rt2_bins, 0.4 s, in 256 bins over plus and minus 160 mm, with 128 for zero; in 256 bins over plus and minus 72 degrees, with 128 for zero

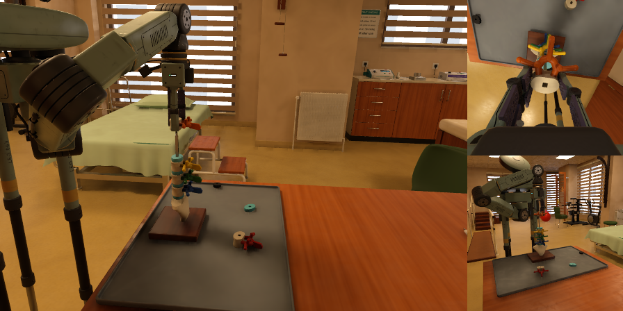R 498 116 312, 0 0 -100, 35 -94 0, 42. Base. Camera 874 -642 501, -26 91 -32, 96 29 2

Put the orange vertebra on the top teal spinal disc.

0 128 128 121 128 128 128 188 128 128 128
